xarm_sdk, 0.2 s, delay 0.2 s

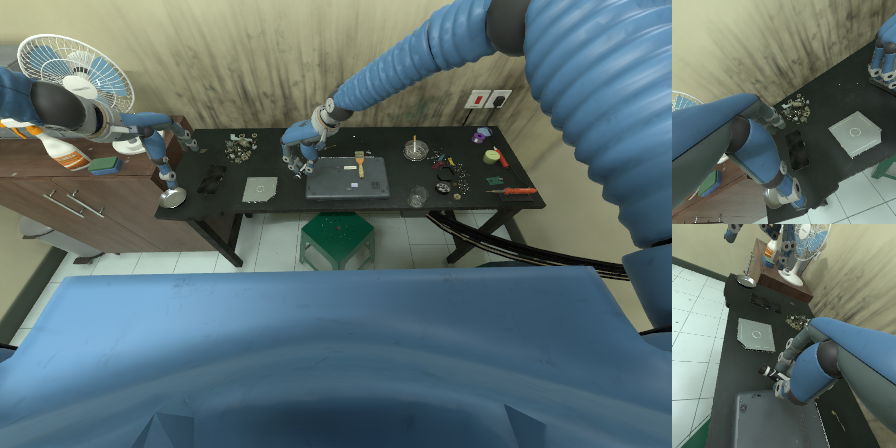R 730 119 847, -1 2 -100, 48 88 1, 18, tips 27 51 198, 42 95 199, 11 96 199, -19 69 90. L 651 501 955, 0 0 -100, -100 0 0, 146, tips 26 11 198, 42 -161 200, 11 -161 200, -18 -64 106. Camera 90 4 1485, 51 -1 -86, -2 -100 0
right.set_servo_cartesian([730.2, 118.8, 847.5, 179.6, -1.0, 151.3])
right.set_gripper_position(102)
right.move_thumb(27.3, 51.0, 197.9)
right.move_index(41.6, 95.2, 199.3)
right.move_middle(10.6, 95.6, 199.3)
right.move_ring(-18.6, 68.8, 89.8)
left.set_servo_cartesian([651.4, 501.5, 955.1, 179.8, -0.2, -90.2])
left.set_gripper_position(806)
left.move_thumb(26.3, 10.6, 198.3)
left.move_index(42.2, -161.1, 200.0)
left.move_middle(10.9, -160.9, 199.8)
left.move_ring(-18.4, -64.5, 106.0)

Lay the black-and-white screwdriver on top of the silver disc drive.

right.set_servo_cartesian([717.1, 201.9, 847.7, 179.3, -0.6, 143.7])
right.set_gripper_position(19)
right.move_thumb(29.4, 63.8, 194.7)
right.move_index(40.5, 88.7, 197.3)
right.move_middle(10.8, 91.9, 197.1)
right.move_ring(-18.7, 68.9, 90.1)
left.set_servo_cartesian([651.3, 501.4, 955.2, 179.8, -0.2, -90.2])
left.move_thumb(26.4, 10.4, 198.4)
left.move_middle(10.9, -161.1, 199.8)
left.move_ring(-18.3, -64.5, 106.1)
